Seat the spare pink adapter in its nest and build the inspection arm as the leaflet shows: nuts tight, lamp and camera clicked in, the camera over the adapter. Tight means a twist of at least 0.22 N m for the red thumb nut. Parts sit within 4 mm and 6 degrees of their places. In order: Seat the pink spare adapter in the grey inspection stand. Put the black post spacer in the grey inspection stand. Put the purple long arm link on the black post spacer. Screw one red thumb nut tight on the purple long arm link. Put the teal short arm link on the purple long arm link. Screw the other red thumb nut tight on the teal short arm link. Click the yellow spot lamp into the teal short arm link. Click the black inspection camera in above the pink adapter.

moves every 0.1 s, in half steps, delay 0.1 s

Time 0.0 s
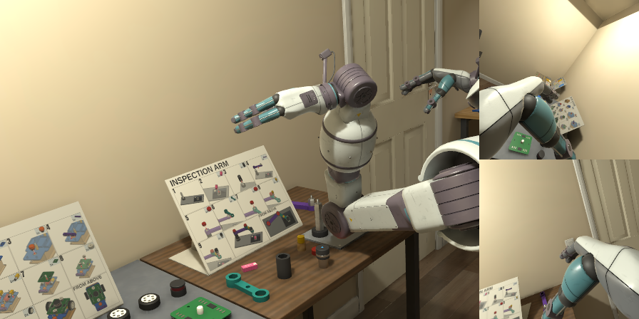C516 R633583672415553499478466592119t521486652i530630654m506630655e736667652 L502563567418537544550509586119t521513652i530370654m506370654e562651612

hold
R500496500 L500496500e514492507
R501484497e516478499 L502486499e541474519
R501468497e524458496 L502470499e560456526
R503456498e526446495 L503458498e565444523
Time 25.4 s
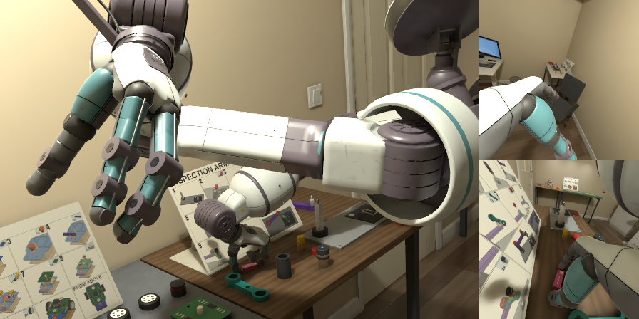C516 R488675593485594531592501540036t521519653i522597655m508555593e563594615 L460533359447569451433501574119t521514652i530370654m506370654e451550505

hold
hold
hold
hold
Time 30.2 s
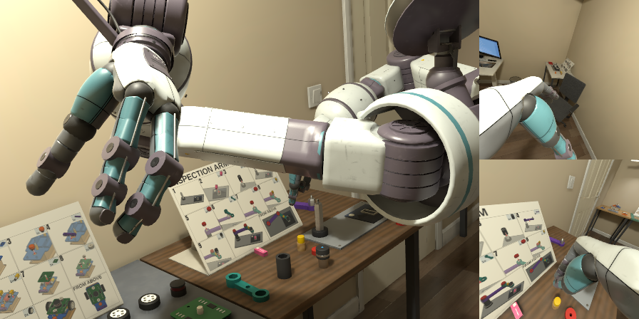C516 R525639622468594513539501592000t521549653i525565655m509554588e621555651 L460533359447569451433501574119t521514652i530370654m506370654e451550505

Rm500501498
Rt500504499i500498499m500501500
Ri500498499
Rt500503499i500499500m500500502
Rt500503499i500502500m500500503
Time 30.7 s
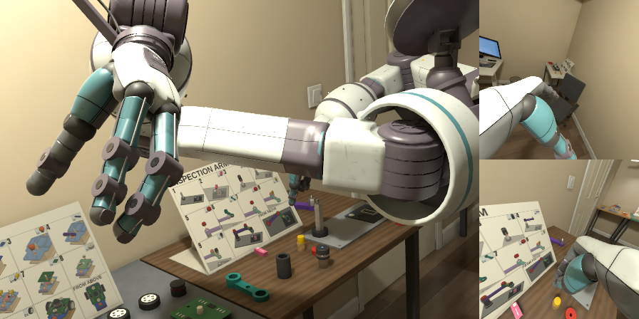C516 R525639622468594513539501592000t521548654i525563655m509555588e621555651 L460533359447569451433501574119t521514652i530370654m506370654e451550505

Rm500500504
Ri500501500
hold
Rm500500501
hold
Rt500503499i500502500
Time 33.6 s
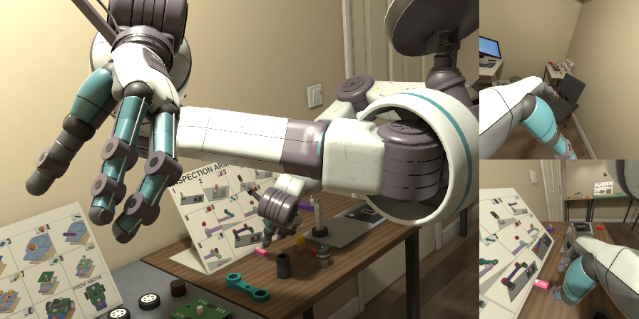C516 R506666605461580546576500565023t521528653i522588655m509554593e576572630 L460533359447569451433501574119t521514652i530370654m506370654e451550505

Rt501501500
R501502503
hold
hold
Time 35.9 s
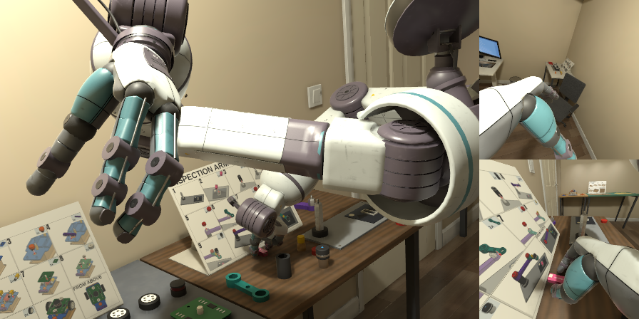C516 R498675615466584542578501562014t522534653i523584655m509554593e575576629 L460533359447569451433501574119t521514652i530370654m506370654e451550505

Rt499504500i500496500
Rt500503500i501496500
Rt500503500i501496500
Rt500503500i500496500
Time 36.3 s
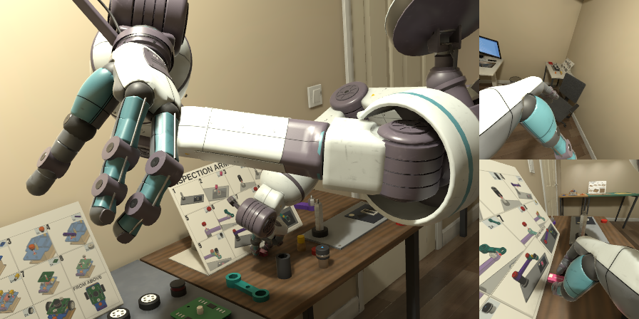C516 R498675615466584542578501562007t521539653i524579655m509554593e575576629 L460533359447569451433501574119t521514652i530370654m506370654e451550505

Rt500504500i500496500
Ri500496500
Rt500501500i500501500
Rt500502499i500497499m500500499
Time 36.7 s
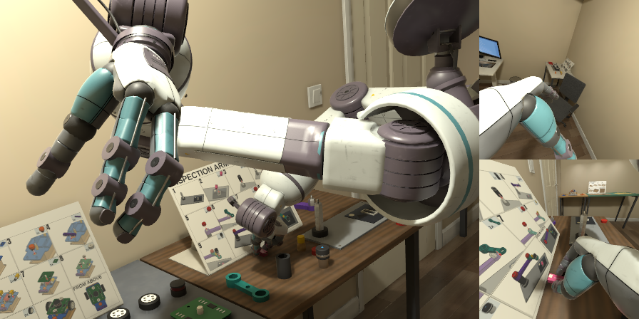C516 R498674615466584542578501562004t522541653i524576655m509554593e575576629 L460533359447569451433501574119t521514652i530370654m506370654e451550505

Rt500504498i501495498m500500496
R503500499t500504499i501494499
R507500492i501495499m500500496
R513500488t501505499i501495499m500500496
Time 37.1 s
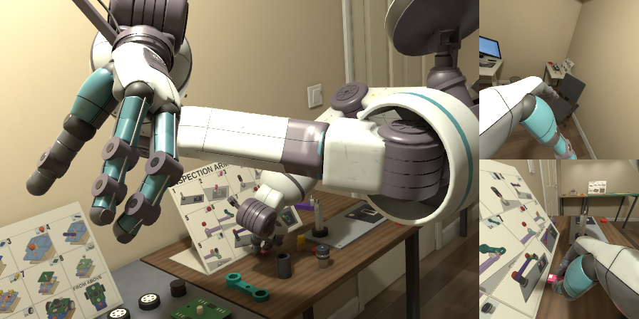C516 R499675614466584542578501562003t521541653i524575655m509554589e575576629 L460533359447569451433501574119t521514652i530370654m506370654e451550505

R517500483m500500496
R517500483i501495499m500500496
R516500481m500500496
R516502481t501505499i500494498
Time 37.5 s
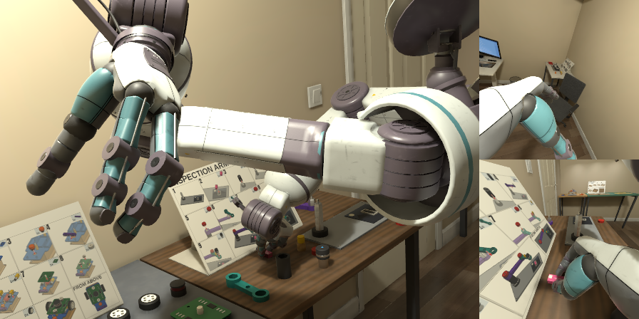C516 R502674611466584542578501562002t521542653i525574655m509555584e575576629 L460533359447569451433501574119t521514652i530370654m506370654e451550505

R518502481
R517500485t501506499m500501498
R512500487
R507502492
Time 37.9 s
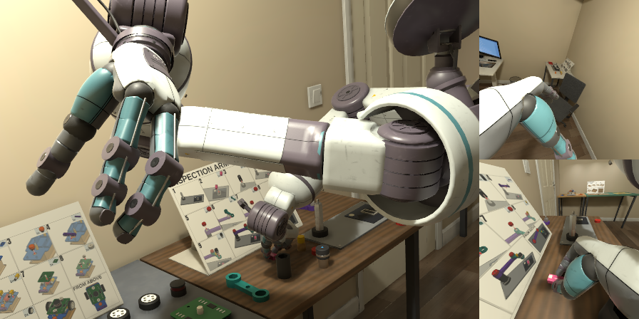C516 R506674607466584542578501562003t522541653i524574655m509556581e576576630 L460533359447569451433501574119t521514652i530370654m506370654e451550505

hold
hold
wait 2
R500500500
hold
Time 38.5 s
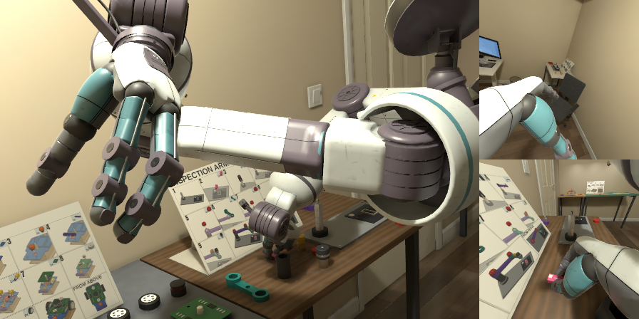C516 R506675607466584542578501562003t522542653i524574655m509556581e576576630 L460533359447569451433501574119t521514652i530370654m506370654e451550505

hold
Rt500504499i501496499
Rt500501500i500499500
Rt500499500i500501500
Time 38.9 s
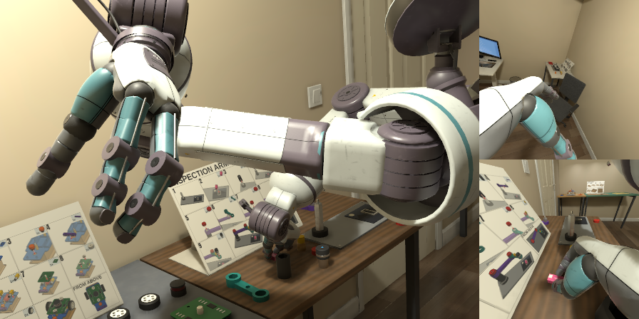C516 R506674607466584542578501562003t522541653i524575655m509556581e576576630 L460533359447569451433501574119t521514652i530370654m506370654e451550505

hold
Rt500499500i500501500
Rt500499500i500501500
Rt500497500i499503500
Rt500492500i499507500m500500502
Rt500490500i499510500
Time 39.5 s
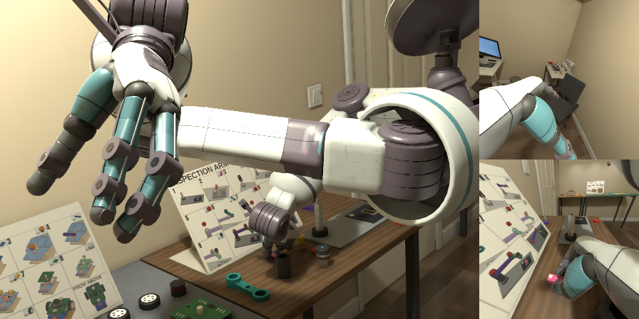C516 R506675607466584542578501562010t522537653i523579655m509556581e576576629 L460533359447569451433501574119t521514652i530370654m506370654e451550505

Rt500489500i499511500m500497506
Rt500490500i499511500m500499505
Rt500489500i499511500m500500508
Rt500489500i499511500m500501506
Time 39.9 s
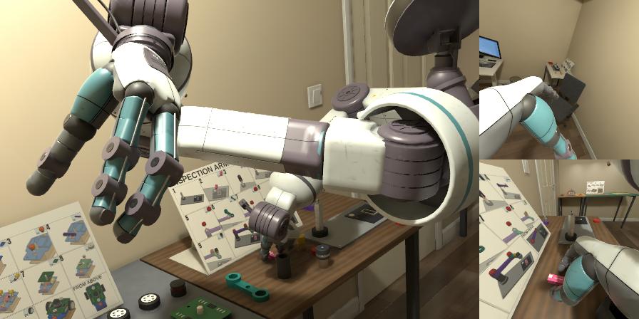C516 R506675607466584542578501562029t522524653i522593655m509554588e576576629 L460533359447569451433501574119t521514652i530370654m506370654e451550505

Rm500500505
hold
hold
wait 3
R500498500
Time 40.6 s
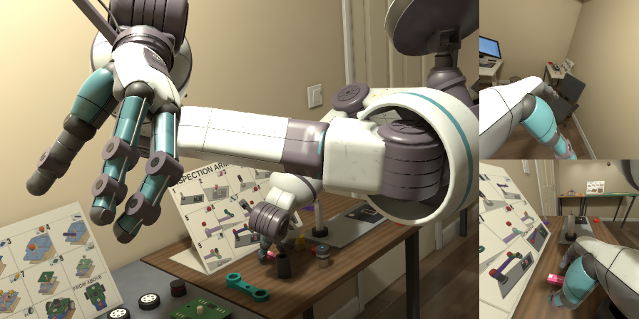C516 R506675607466584542578501562040t522516653i521600655m509554593e576576629 L460533359447569451433501574119t521514652i530370654m506370654e451550505

R500496500
R500490500
R500482500
R499472502499492497500
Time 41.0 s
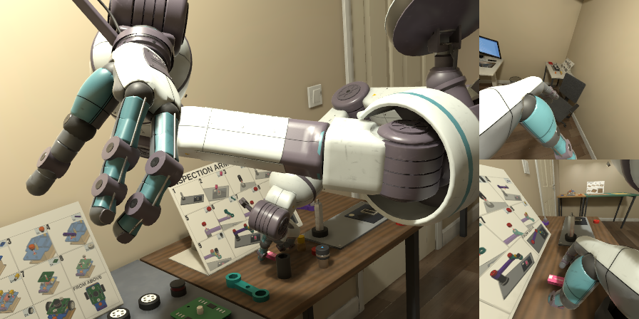C516 R506672607466584542578501562040t522516653i521600655m509554593e576575630 L460533359447569451433501574119t521514652i530370654m506370654e451550505

R501470503499480497500
R502478505497466497500
R505490509495456496500
R505496509496452494500
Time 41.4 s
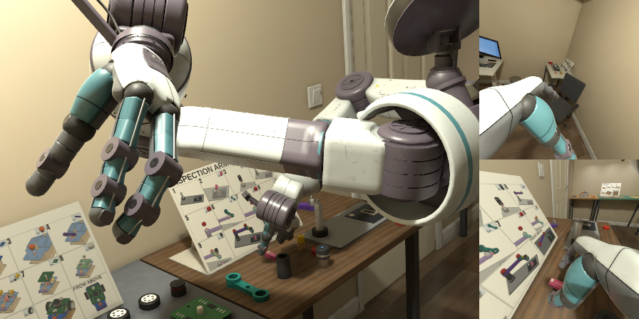C516 R506668607460586532562500578040t522516653i521600655m509554593e581567634 L460533359447569451433501574119t521514652i530370654m506370654e451550505

R505496509496450494500
R503496510496450494500e560480537
R504498510496450494500e570490541
R504498510498450495500e561482531
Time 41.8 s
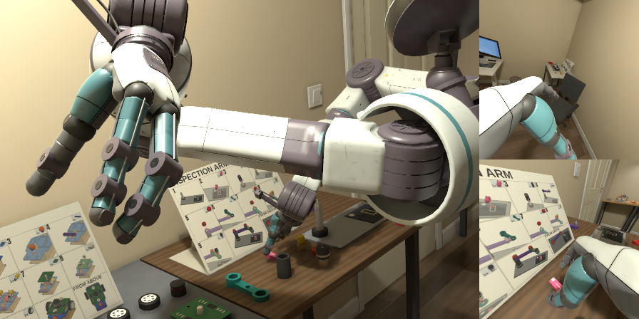C516 R507668608456589514530500595040t522516653i521600655m509554593e592562640 L460533359447569451433501574119t521514652i530370654m506370654e451550505

R502496512498450495500
R502498512498450495500
R503500510499450493500
R501498509500450494500
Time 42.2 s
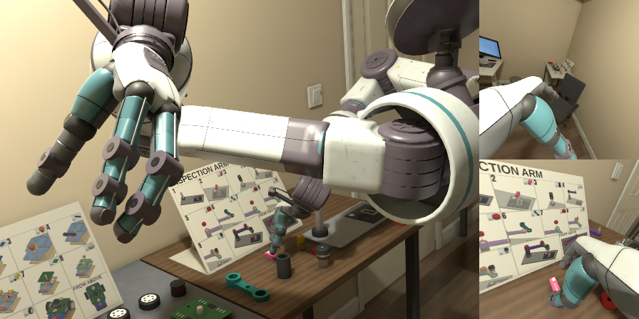C516 R507667610459591497493500600040t522516653i521600655m509554593e603554645 L460533359447569451433501574119t521514652i530370654m506370654e451550505

R500498511500450496500
R502500512500450494500e563494521
R500500511500452494500e573516527
R501502509500454496500e579536530
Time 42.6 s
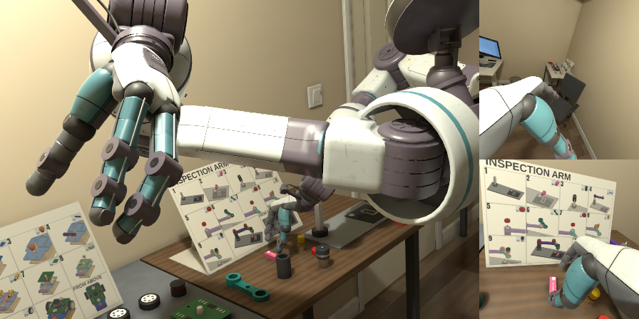C516 R508667611467593485458500591040t522516653i521600655m509554593e615552649 L460533359447569451433501574119t521514652i530370654m506370654e451550505

R499504508501458496500e570546524
R497500507501468498500e553530517
R497498503500480500500e529520507
R503506499498490499500
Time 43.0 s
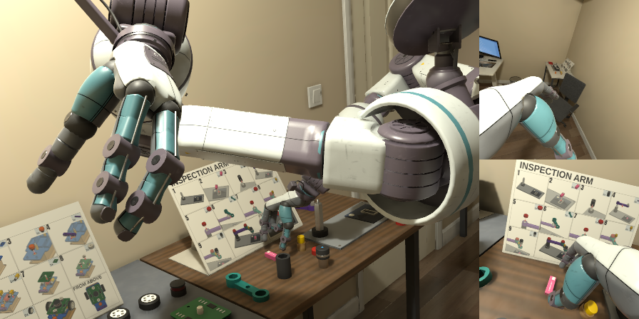C516 R508669612474594479438501578040t522516653i521600655m509554593e626559652 L461533359447569451433501574119t521514652i530370654m506370654e451550505

R497494503
hold
hold
hold
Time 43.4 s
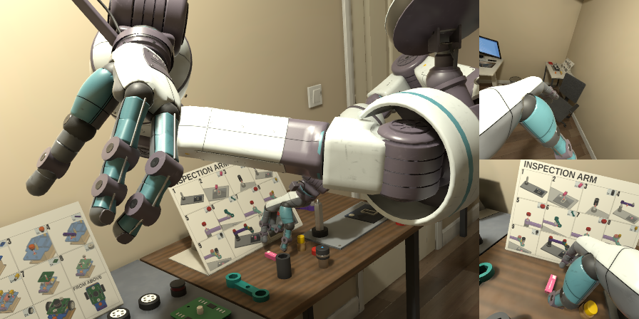C516 R508668612474594478436501577040t522516653i521600655m509554593e627559653 L460533359447569451433501574119t521514652i530370654m506370654e451550505

hold
hold
hold
R498500499
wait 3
R496510494t500503500i500497500
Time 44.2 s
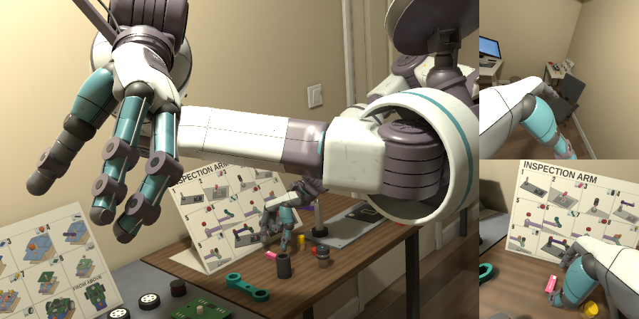C516 R507668612474594478437501577040t522516653i521600655m509554593e626559653 L460533359447569451433501574119t521514652i530370654m506370654e451550505

R493520491t500505500i500498500
R490526487502502501500t500509499i501494499m500500497
R489526489t500501500i500498500m500500501
R493522491i500499500m500500501
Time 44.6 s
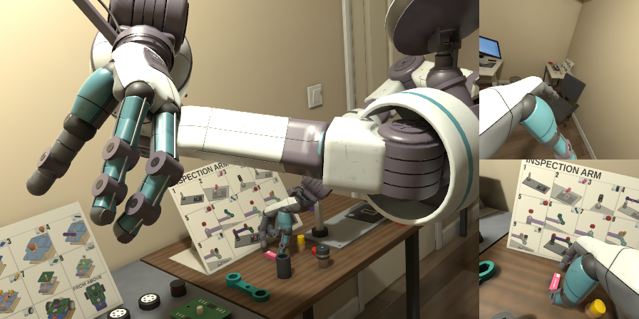C516 R506672610474594478437500578032t522523653i522596654m509554591e624562652 L460533359447569451433501574119t521514652i530370654m506370654e451550505

R496512494
hold
hold
R500500500
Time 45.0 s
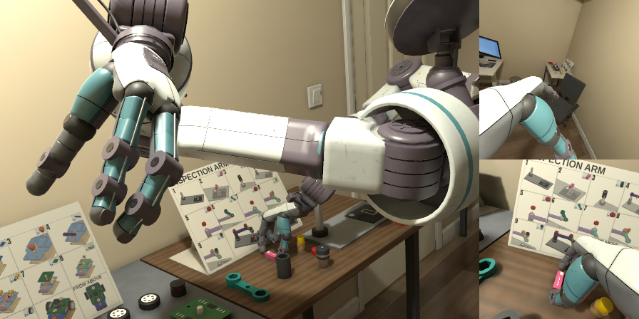C516 R505674609473594479437500578035t522520653i522596655m509554593e622565652 L460533359447569451433501574119t521514652i530370654m506370654e451550505

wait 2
R500504500
R500506500
R500508500
R500500500
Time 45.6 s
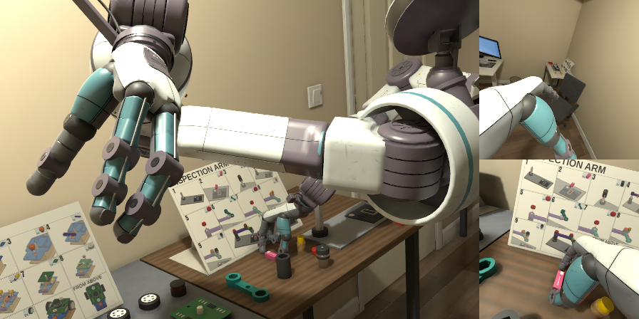C516 R505675609473594479437500578035t522520653i522596655m509554593e622566652 L460533359447569451433501574119t521514652i530370654m506370654e451550505

hold
hold
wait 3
Rt500502500i500498500
Rt499505500i500495500
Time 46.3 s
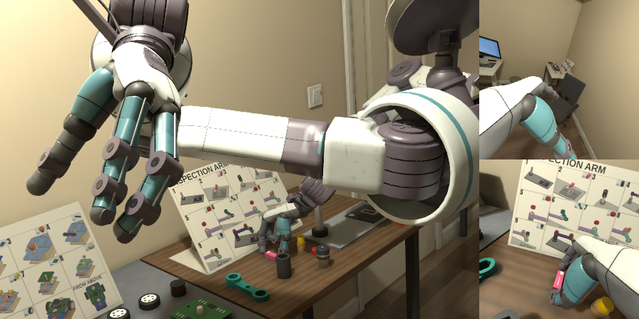C516 R505675609473594479437500578035t522520653i522596655m509554593e622566652 L460533359447569451433501574119t521514652i530370654m506370654e451550505

Ri500495500
Rt500505500i501494500
Rt500504500i501494500
Rt500504500i501495500
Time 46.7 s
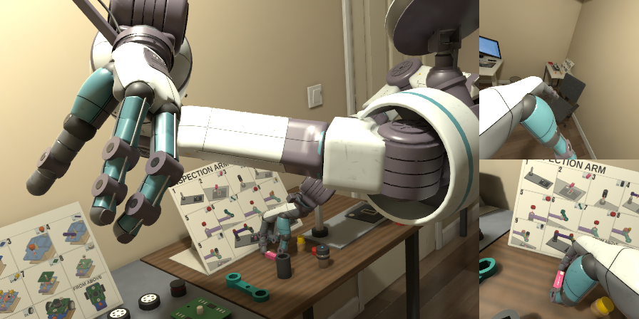C516 R505675609473594479437500578026t522525654i522589655m509554593e622566652 L460533359447569451433501574119t521514652i530370654m506370654e451550505

Rt500505500i500498500
Rt500503499i500497499m500500499
Rt500506499i500493499m500500497
Rt500507498i501491498m500499496
R500498500m500500496
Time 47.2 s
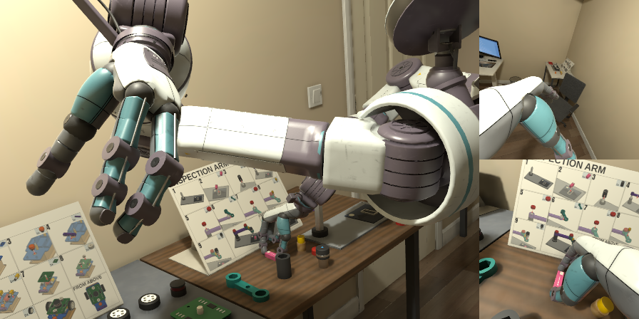C516 R505675609473594479437500578024t522526653i522587655m509554591e622566652 L460533359447569451433501574119t521514652i530370654m506370654e451550505

R500490500t500509499i501491499m500500496
R500478500i501492499m500500496
R504456501m500500496
R510436506t501508499i501493499m500500496
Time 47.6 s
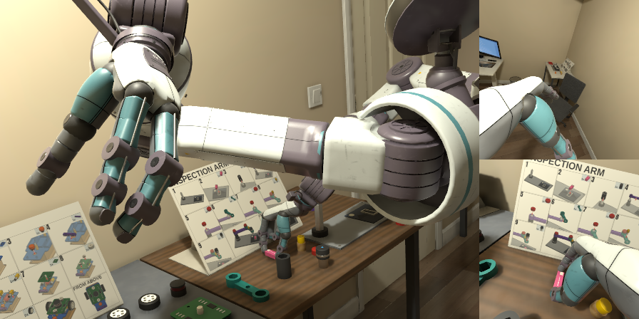C516 R505671609473594479437500578024t521526653i522587655m509554586e623563652 L460533359447569451433501574119t521514652i530370654m506370654e451550505

R525414519500498500500t501507499i501494499m500500496e543428500
R541406532498496499500t501504499i501496499m500501497e570414502
R559410545t501505499m500501500e601438506
R576430552498498499500i500495499e629476507
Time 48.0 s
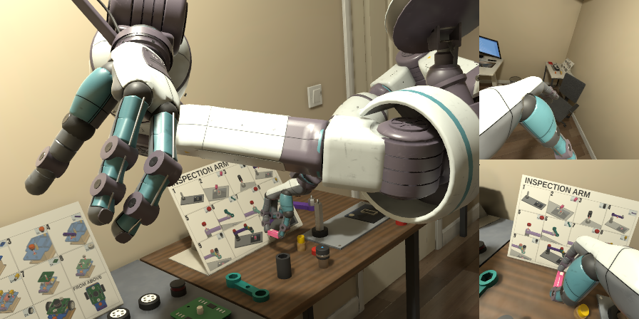C516 R511654614473594478436500577024t521526653i523587655m509555581e638549653 L460533359447569451433501574119t521514652i530370654m506370654e451551505

R583432561500496500500t500507499i500494499m500500501e636468499
R590454564i500493499m500500499e636490494
R592464567498496499500t500508499i501492499m500500498e641504488
R595472570t501509499i501491499m500501497e637510480
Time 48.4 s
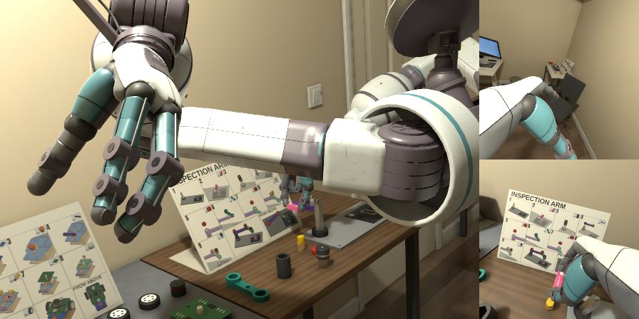C516 R529641627474594478435500576024t521526653i522587655m509555582e667546652 L460532359447569451433501574119t521514652i530370654m506370654e451549505

R600490568498496499500e640532474
R596486571
R601504571499498497500m500500499e621536462
R599506570501498498500e614536458
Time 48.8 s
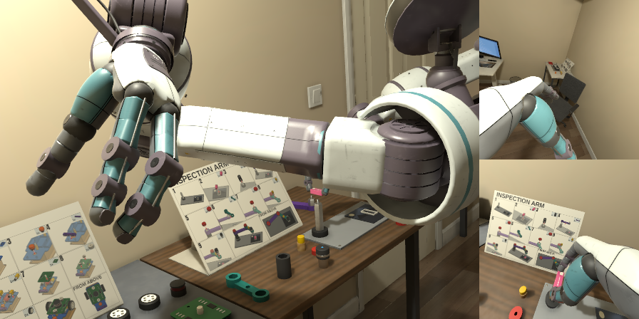C516 R550638642474594477433500574024t521526653i522587655m509556579e696553645 L460533359447569451433501574119t521514652i530370654m506370654e451550505

R597518569500496500500e604546456
R593522570500496500500e594544454
R593540568e577538458
R589550564498498499500e563530461
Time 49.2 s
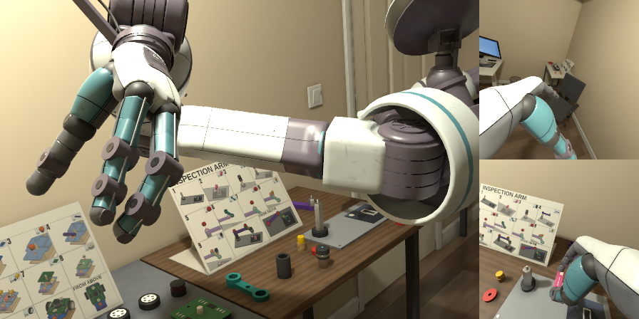C516 R571642656475594477431500573024t521526653i522587655m509556579e716562636 L461533359447569451433501574119t521514652i530370654m506370654e451550505

R582562559498496499500e549524468
R572576551e532520479
R553584539501498498500
R534582527
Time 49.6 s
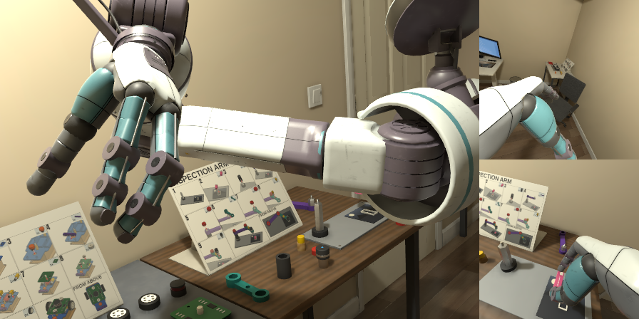C516 R587656668475594475430500571024t521526653i522587655m509556579e723566631 L460533359447569451433501574119t521514652i530370654m506370654e451550505

R518568514
R509548506e497518503
R502522501502498501500e500516500
Rt501506499i501494499
